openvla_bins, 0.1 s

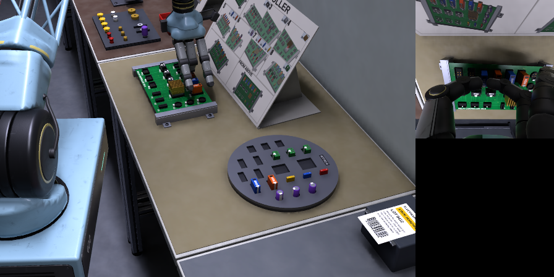R -61 -205 1653, 2 80 60, 34 56 -76, 6, tips 0 -16 158, 30 117 163, 0 13 160, -30 124 157. Camera 919, 0 -79 -62

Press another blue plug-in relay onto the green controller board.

128 128 128 125 129 128 0 128 128 128 128 128 128 128 128 128 128 128 128
